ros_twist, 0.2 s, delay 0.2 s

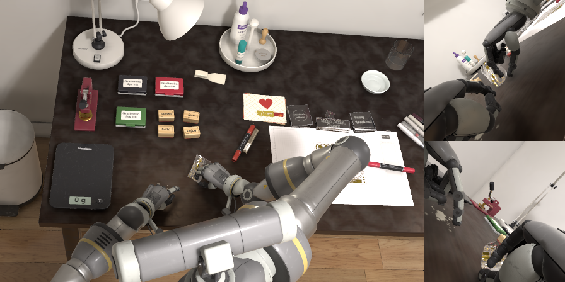R 504 -365 780, 50 3 -87, 86 7 50, 0, tips 16 30 104, 13 49 104, 5 37 62, -8 34 56, -19 34 48. L 525 -243 767, 5 -37 -93, -21 90 -38, 0, tips 27 -65 80, 24 -92 102, 5 -33 54, -8 -32 50, -18 -32 46. Camera -20 426 2360, 31 -48 -82, -72 -68 12

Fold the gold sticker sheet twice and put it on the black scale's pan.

right_twist: {linear: {x: 0.000, y: 0.000, z: 0.000}, angular: {x: 0.00, y: 0.00, z: 0.00}}
right_gripper: {position: 0.012}
right_thumb: {thumb_x: -0.010, thumb_y: 0.005, thumb_z: 0.004}
right_index: {index_x: 0.007, index_y: -0.038, index_z: 0.012}
right_middle: {middle_x: 0.000, middle_y: 0.000, middle_z: 0.000}
right_ring: {ring_x: 0.000, ring_y: 0.000, ring_z: 0.000}
right_little: {little_x: 0.000, little_y: 0.000, little_z: 0.000}
left_twist: {linear: {x: 0.000, y: 0.000, z: 0.000}, angular: {x: 0.00, y: 0.00, z: 0.00}}
left_gripper: {position: 0.000}
left_thumb: {thumb_x: 0.000, thumb_y: 0.000, thumb_z: 0.000}
left_index: {index_x: 0.000, index_y: 0.000, index_z: 0.000}
left_middle: {middle_x: 0.000, middle_y: 0.000, middle_z: 0.000}
left_ring: {ring_x: 0.000, ring_y: 0.000, ring_z: 0.000}
left_little: {little_x: 0.000, little_y: 0.000, little_z: 0.000}
